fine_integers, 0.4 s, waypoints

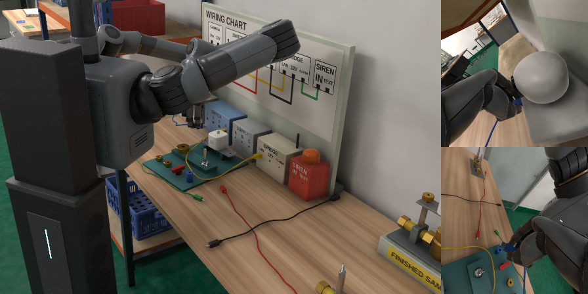R 327 -159 189, 0 -1 -100, -98 -20 0, 10, tips 17 32 124, 25 58 125, 6 59 124, -14 43 56. L 703 83 65, 7 1 -100, -44 -90 -4, 9, tips 16 -33 123, 24 -58 125, 6 -59 124, -14 -43 56. Base. Camera -814 -731 747, 82 35 -45, 40 -92 2
32727,-15890,18912,24303,-19811,29,1021,1652,3190,12376,2453,5846,12462,560,5875,12403,-1355,4269,5622,70277,8298,6526,-30344,7109,-1070,925,1603,-3279,12317,2445,-5787,12524,560,-5921,12409,-1357,-4298,5646,0,0,0

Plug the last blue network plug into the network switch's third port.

32799,-15811,18846,24309,-19809,16,0,1901,5083,11780,2357,4799,12074,560,5186,12104,-1337,4210,5669,68871,9257,7720,-30364,7014,-1117,0,2117,-4945,11834,2346,-4389,12025,560,-5334,12184,-1349,-4307,5648,11,0,-25
